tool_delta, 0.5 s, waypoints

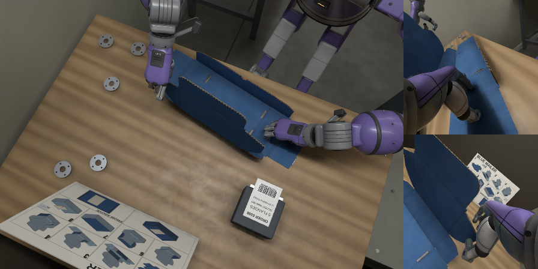R -106 822 395, 0 100 0, -26 0 -97, 27, tips 16 18 107, 16 77 108, 6 44 75, -10 40 66. L 248 975 293, -1 100 1, 91 2 -41, 56, tips 15 -12 124, 21 -82 125, 4 -83 125, -12 -83 122. Base. Camera 1792, -1 96 29, 100 1 0

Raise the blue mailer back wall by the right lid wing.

R500501501500500500499t500500500i500500499m500500499r500500500 L502521501501501501507t501506501i500499500m500501500r500500500 B500500500
